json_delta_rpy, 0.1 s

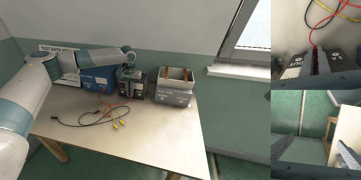R 488 -374 1113, 0 0 -100, 0 100 0, 128. L 675 182 851, 0 -1 -100, 1 100 -1, 11. Base. Head 14 40. Camera 138 19 1363, 74 18 -65, 23 -97 0

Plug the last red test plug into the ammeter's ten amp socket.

{"left": {"grip": 0.24}}
